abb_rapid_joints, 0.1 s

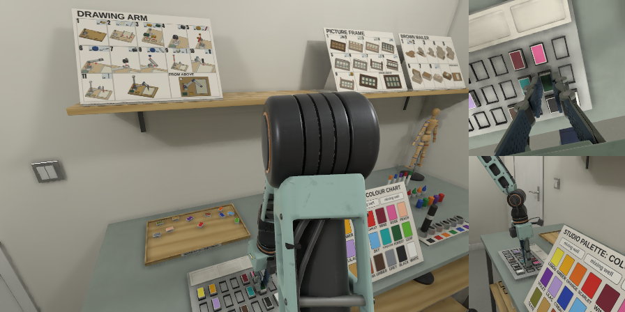R joints 9 18 -11 130 12 26 -30, 402 -123 47, 12 -1 -99, 0 -100 1, 18. Torso joints 343. Base. Camera 7 105 667, 87 -30 -39, -33 -95 0
MoveAbsJ [9.4,17.7,-11.1,130.1,11.6,26.0,-29.8], vmax, fine, tool0;
g_MoveTo 17.9;
Set_torso [343.5];
Set_base [0.0,0.0,0.0];

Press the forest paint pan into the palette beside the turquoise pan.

MoveAbsJ [9.3,17.8,-11.1,130.1,11.7,25.8,-29.7], vmax, fine, tool0;
g_MoveTo 8.3;
